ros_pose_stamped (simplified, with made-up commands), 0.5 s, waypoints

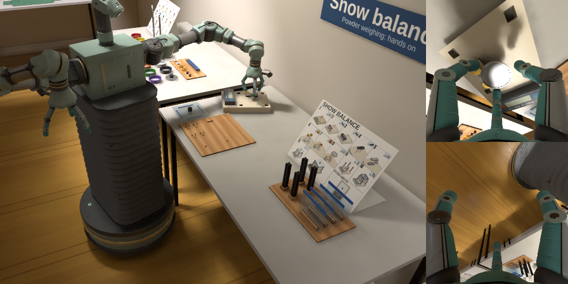R 339 -328 305, 0 0 -100, 0 100 0, 142, tips 0 -82 147, 71 41 147, -71 41 147. L 263 711 86, 1 0 -100, 79 -61 1, 69, tips 0 43 147, 37 -21 147, -37 -22 147. Base. Camera 1520 -662 1029, -62 54 -58, 64 77 2
right_pose: {position: {x: 0.3391, y: -0.3276, z: 0.3046}, orientation: {x: -0.001, y: -1.000, z: 0.000, w: 0.001}}
right_gripper: {position: 0.1421}
right_thumb: {thumb_x: 0.0000, thumb_y: -0.0818, thumb_z: 0.1467}
right_index: {index_x: 0.0707, index_y: 0.0408, index_z: 0.1467}
right_middle: {middle_x: -0.0707, middle_y: 0.0408, middle_z: 0.1467}
left_pose: {position: {x: 0.2626, y: 0.7108, z: 0.0859}, orientation: {x: 0.898, y: 0.440, z: 0.003, w: 0.002}}
left_gripper: {position: 0.0694}
left_thumb: {thumb_x: 0.0000, thumb_y: 0.0426, thumb_z: 0.1467}
left_index: {index_x: 0.0372, index_y: -0.0215, index_z: 0.1465}
left_middle: {middle_x: -0.0365, middle_y: -0.0217, middle_z: 0.1468}
base: {forward: 0.0000, left: 0.0000, turn_left: 0.000}

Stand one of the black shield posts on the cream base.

right_pose: {position: {x: 0.3390, y: -0.3276, z: 0.3046}, orientation: {x: -0.001, y: -1.000, z: 0.000, w: 0.002}}
left_pose: {position: {x: 0.2713, y: 0.7027, z: 0.1086}, orientation: {x: 0.900, y: 0.436, z: 0.003, w: 0.003}}
left_gripper: {position: 0.0435}
left_thumb: {thumb_x: 0.0000, thumb_y: 0.0315, thumb_z: 0.1468}
left_index: {index_x: 0.0259, index_y: -0.0147, index_z: 0.1466}
left_middle: {middle_x: -0.0257, middle_y: -0.0150, middle_z: 0.1468}
base: {forward: 0.0001, left: 0.0002, turn_left: 0.000}
